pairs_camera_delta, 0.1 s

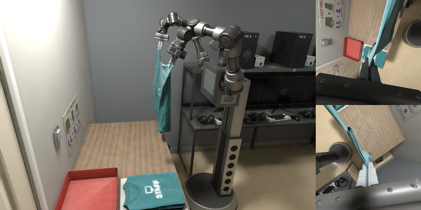R 14 -465 1732, -21 95 24, -96 -24 13, 3. L 77 -238 1300, -39 87 31, 91 32 27, 3. Base. Camera 1025, 2 -92 -39

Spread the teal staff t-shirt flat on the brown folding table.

R: position x=+0 y=+0 z=+0 rotation rx=+0.0 ry=+0.1 rz=+0.0 grip=-3 | L: position x=+0 y=+0 z=+0 rotation rx=+0.0 ry=+0.0 rz=+0.0 grip=-3 | base forward=+0 left=+0 turn_left=+0.0
